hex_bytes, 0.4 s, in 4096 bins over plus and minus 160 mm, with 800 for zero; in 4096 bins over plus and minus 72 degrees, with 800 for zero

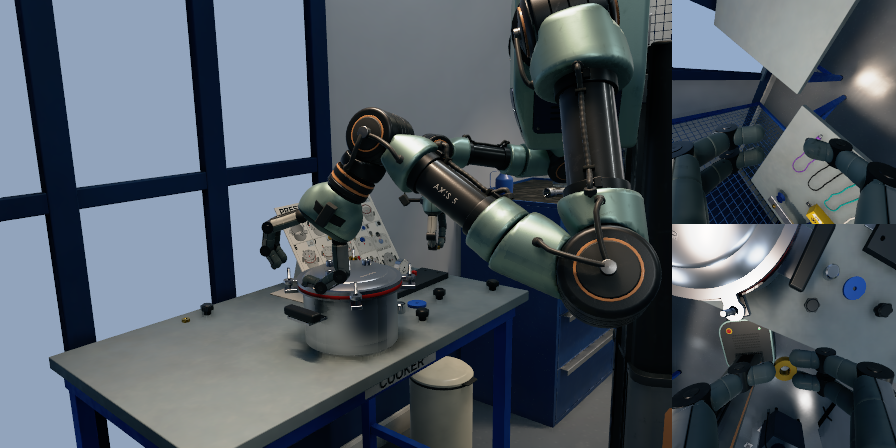R 219 351 1360, 1 100 0, 30 0 96, 13, tips 0 -16 129, 12 13 130, -12 15 131. L -75 240 813, -56 82 15, 79 58 -21, 34, tips 0 26 129, 12 -25 130, -12 -25 131. Base. Camera 556, -1 20 98, 100 4 0

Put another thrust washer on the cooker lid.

7FD7F37FD800800800FFF8008008008008008008008008007F28057FD800800800BA6800800800800800800800800800927ACA83A
